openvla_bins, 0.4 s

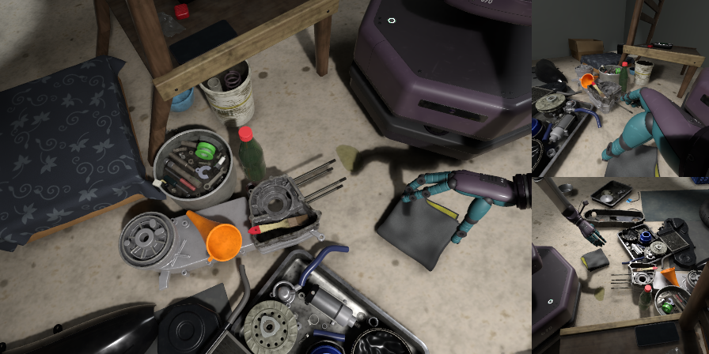R 317 76 637, -46 63 62, -73 -67 13, 96, tips 15 -12 123, 21 106 124, 4 106 125, -13 107 122, -28 104 102. Camera 840, -9 -43 -90

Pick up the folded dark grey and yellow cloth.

148 143 195 139 145 87 255 128 128 128 128 128 128 128 128 128 128 128 128 128 128 128
